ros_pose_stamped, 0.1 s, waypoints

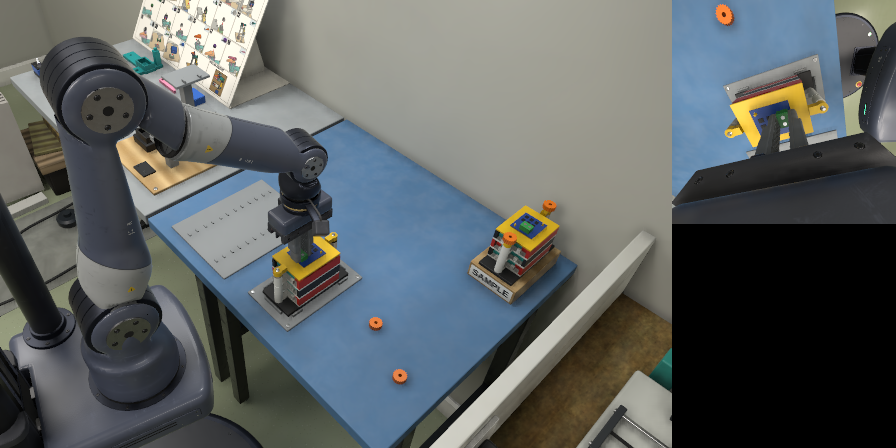R 391 26 108, 0 -1 -100, -97 -23 0, 15. Base. Camera 72 -612 878, 38 61 -70, 87 -49 4
pose: {position: {x: 0.3912, y: 0.0263, z: 0.1078}, orientation: {x: 0.785, y: -0.620, z: 0.003, w: 0.003}}
gripper: {position: 0.0147}
base: {forward: 0.0000, left: 0.0000, turn_left: 0.000}

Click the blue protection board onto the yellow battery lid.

pose: {position: {x: 0.3913, y: 0.0261, z: 0.1068}, orientation: {x: 0.788, y: -0.615, z: 0.001, w: -0.001}}
gripper: {position: 0.0005}
base: {forward: 0.0003, left: -0.0005, turn_left: 0.000}
